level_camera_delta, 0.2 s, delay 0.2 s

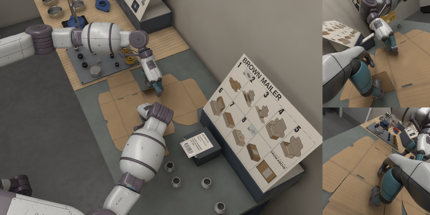R -73 1197 768, 1 100 0, -39 1 92, 30, tips 24 23 134, 24 93 136, 9 55 93. L -40 1160 936, 9 99 -15, -53 17 83, 29, tips 24 -24 133, 24 -93 135, 8 -54 93. Base. Camera 1201, 0 81 59, 100 0 0

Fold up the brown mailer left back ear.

R501515498496500499505t500500500i498509506m500499499 L513527475500500500499t500500500i500500500m500500500
